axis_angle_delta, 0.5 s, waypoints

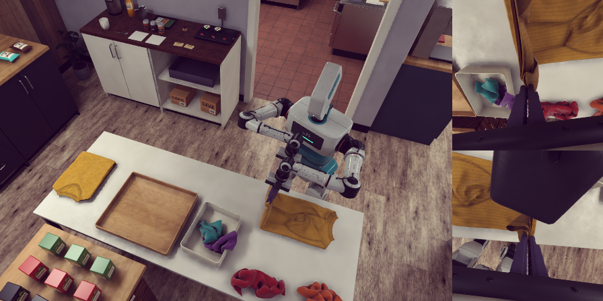R 332 -12 255, 19 -11 -98, 39 -90 18, 4. L 521 66 255, 35 -3 -94, -39 90 -18, 4. Base. Camera 1293 517 1721, -45 -45 -77, -70 71 -1

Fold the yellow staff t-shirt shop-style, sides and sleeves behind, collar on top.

right position: -3.2 7.7 -1.1; rotation: -0.12 0.99 -0.07 1.2; gripper: 0.1
left position: -3.1 7.8 -1.0; rotation: -0.48 0.88 -0.06 0.6; gripper: 0.1
base: 0.0 0.0 0.0
